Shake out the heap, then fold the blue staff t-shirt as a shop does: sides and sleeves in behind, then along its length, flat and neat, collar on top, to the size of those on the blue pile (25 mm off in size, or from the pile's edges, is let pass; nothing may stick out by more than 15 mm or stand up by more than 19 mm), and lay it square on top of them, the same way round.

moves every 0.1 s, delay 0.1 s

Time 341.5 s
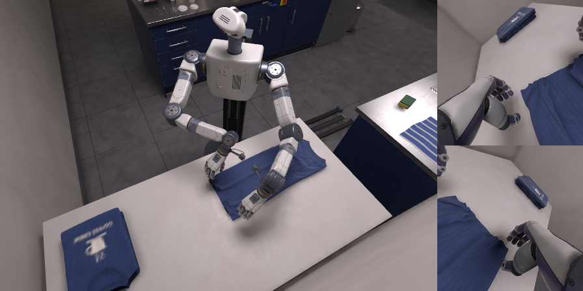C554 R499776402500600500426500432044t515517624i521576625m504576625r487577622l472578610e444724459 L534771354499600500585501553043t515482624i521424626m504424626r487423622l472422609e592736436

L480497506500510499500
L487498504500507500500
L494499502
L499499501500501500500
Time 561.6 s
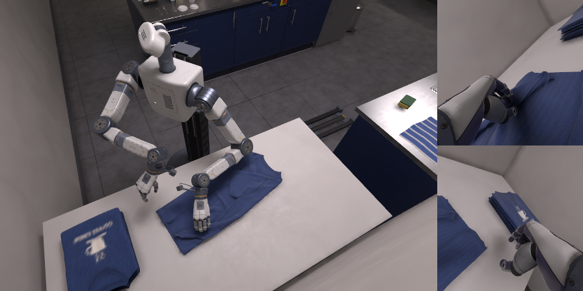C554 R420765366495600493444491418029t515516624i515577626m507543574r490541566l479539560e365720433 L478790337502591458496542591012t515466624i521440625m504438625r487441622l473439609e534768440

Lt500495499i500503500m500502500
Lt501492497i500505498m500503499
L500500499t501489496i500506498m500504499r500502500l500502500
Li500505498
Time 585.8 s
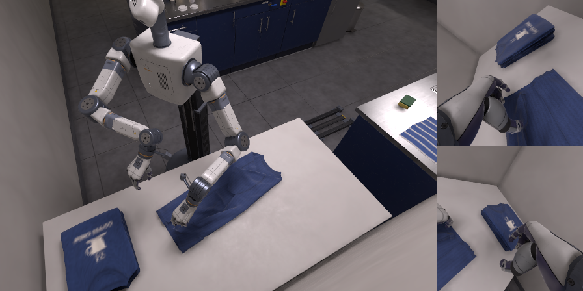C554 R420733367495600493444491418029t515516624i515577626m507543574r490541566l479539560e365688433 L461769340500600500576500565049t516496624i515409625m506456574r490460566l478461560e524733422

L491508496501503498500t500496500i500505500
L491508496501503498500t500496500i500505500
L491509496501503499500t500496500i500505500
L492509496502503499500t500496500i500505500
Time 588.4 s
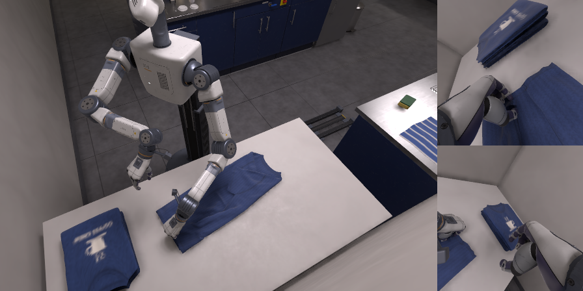C554 R420733367495600493444491418029t515516624i515577626m507543574r490541566l479539560e365688433 L449792334505600504582493557008t515469624i516436625m506456574r490460566l479461559e508736414

Lm500500497r500500497l501500497
Lt500495499i500504499m500500497r500500497
Lt500495499i500505499m500500497r500500497l500500498
Lt500494498m500500497r500500497l500500498
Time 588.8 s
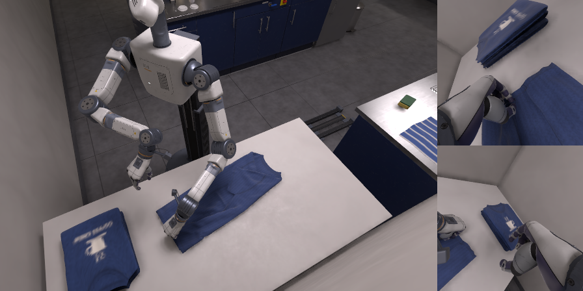C554 R420733367495600493444491418029t515516624i515577626m507543574r490541566l479539560e365688433 L448792334505600504582493557000t516460622i517445623m506456570r490460562l479460556e508736414

Lt501493498i501507498m500500497l500500498
Lm500500497r500499497l500499498
Lt501492498m500500497l500499498
Li501508498m500500497
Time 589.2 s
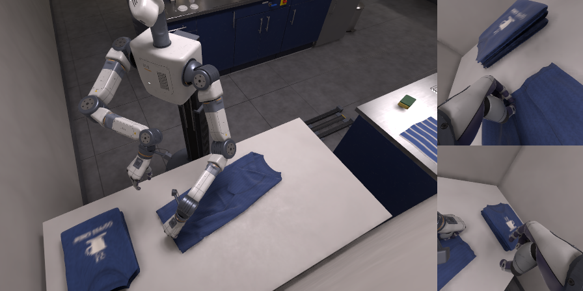C554 R420733367495600493444491418029t515516624i515577626m507543574r490541566l479539560e365688433 L448792334505600504582493557000t516460622i517446623m507456566r490460559l479460553e508736414

Li501508497m500499498r499499499l500499499
Lt501491497i501509497l500499499
Lr500499499
Lr500498499
hold
Lt501490497
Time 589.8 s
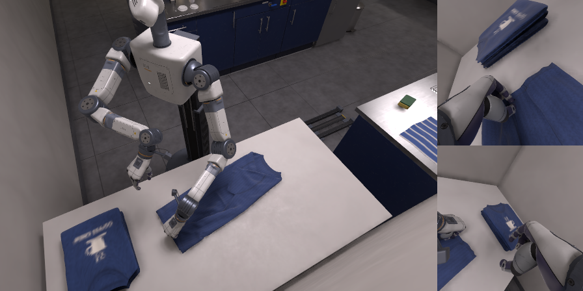C554 R420733367495600493444491418029t515516624i515577626m507543574r490541566l479539560e365688433 L448792334505600504582493557000t515460623i516446624m507455563r490457556l478458551e508736414

hold
L500498500i502509497
L499494499i502510496
L498489499
L497486498t501490496
L497490499
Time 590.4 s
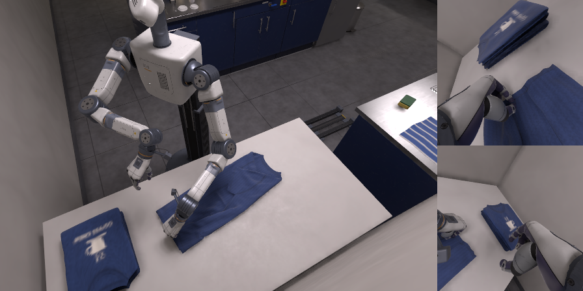C554 R420733367495600493444491418029t515516624i515577626m507543574r490541566l479539560e365688433 L448789334505600504582493557000t516460623i517446624m507455563r490457556l478458551e508735414

L498495499
hold
L500500500
hold
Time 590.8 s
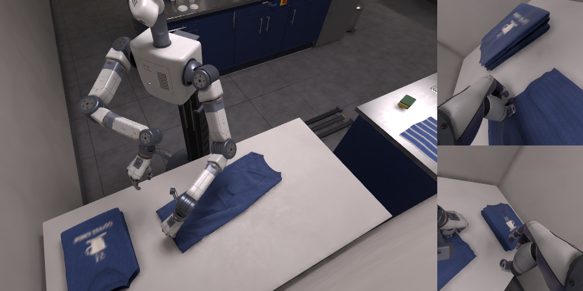C554 R420733366495600493444491418029t515516624i515577626m507543574r490541566l479539560e365688433 L447787334505600504582493557000t516460623i517446624m507455563r490457556l478458551e508735413

hold
L498497499
L497495498
L495492497
L494491497
L493490496
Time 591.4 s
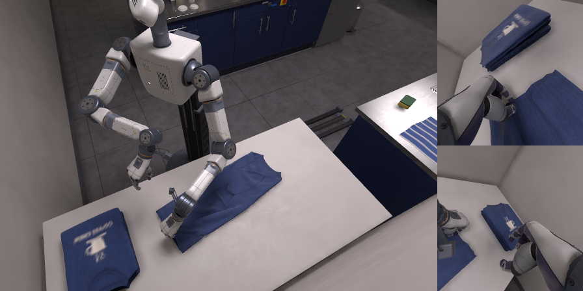C554 R420733367495600493444491418029t515516624i515577626m507543574r490541566l479539560e365688433 L446785333505600504582493557000t516460623i517446624m507455563r490457556l478458551e507734412

L494490496
L495492496
L496493497
L497496498
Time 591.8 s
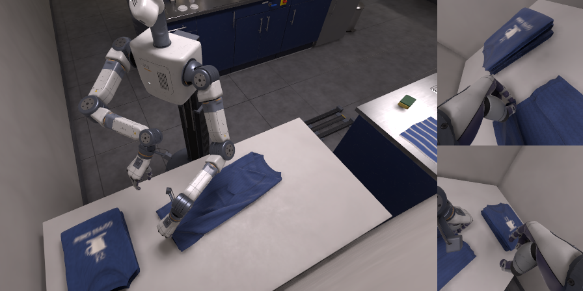C554 R420733367495600493444491418029t515516624i515577626m507543574r490541566l479539560e365688433 L444782331505600504582493557000t516460623i517446624m507455563r490457556l478458551e506733410

hold
hold
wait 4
L503497497
L505494495
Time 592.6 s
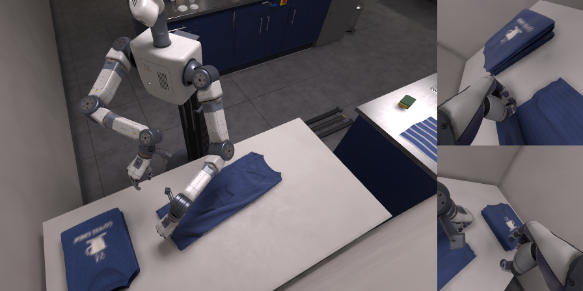C554 R420733367495600493444491418029t515516624i515577626m507543574r490541566l479539560e365688433 L443780331505600504582493557000t516460623i517446624m507455563r490457556l478458551e505733410

L507491492
L508491491
L509490489
L510490488
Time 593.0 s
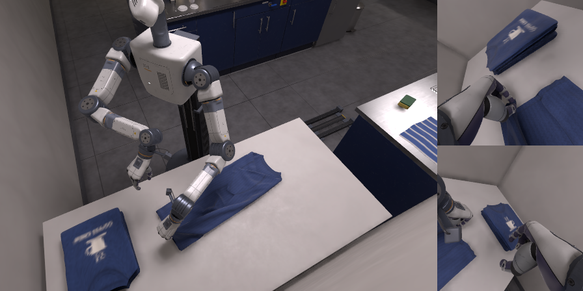C554 R420733367495600493444491418029t515516624i515577626m507543574r490541566l479539560e365688433 L446777328505600504582493557000t516460623i517446624m507455563r490457556l478458551e506731408

L511490487
L512491487
L512491486
L513493485
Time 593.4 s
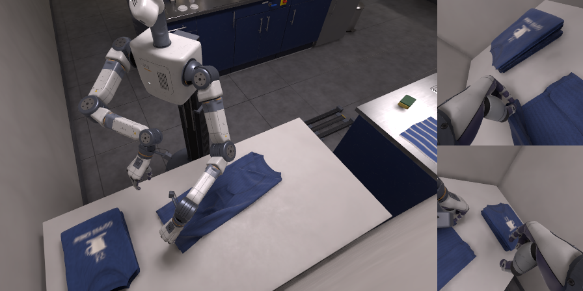C554 R420733367495600493444491418029t515516624i515577626m507543574r490541566l479539560e365688433 L450773323505600504582493557000t516460623i517446624m507455563r490457556l478458551e507728405

L513493485
L513494485
L513495485
L513495485
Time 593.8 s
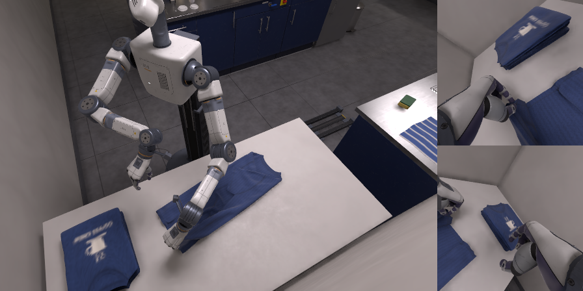C554 R420733367495600493444491418029t515516624i515577626m507543574r490541566l479539560e365688433 L456771317505600504582493557000t516460623i517446624m507455563r490457556l478458551e507725401

L513496485
L512496486
L512497487
L511498488
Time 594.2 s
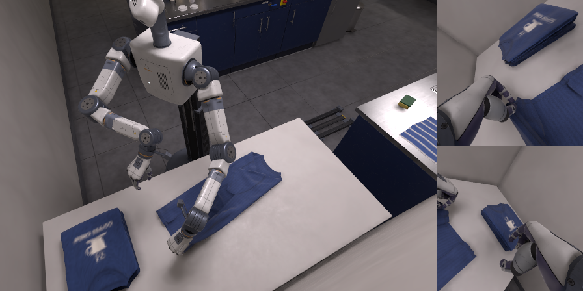C554 R420733367495600493444491418029t515516624i515577626m507543574r490541566l479539560e365688433 L461769311505600504582493557000t516460623i517446624m507455563r490457556l478458551e506721398

L510499489
L508499491
hold
L502500498
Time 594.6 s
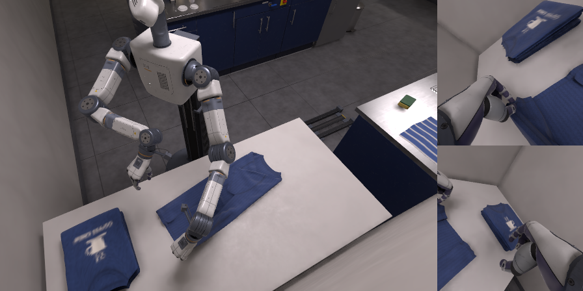C554 R420733367495600493444491418029t515516624i515577626m507543574r490541566l479539560e365688433 L465768307505600504582493557000t516460623i517446624m507455563r490457556l478458551e505718395

hold
L500500500
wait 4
L503501496
L506502492
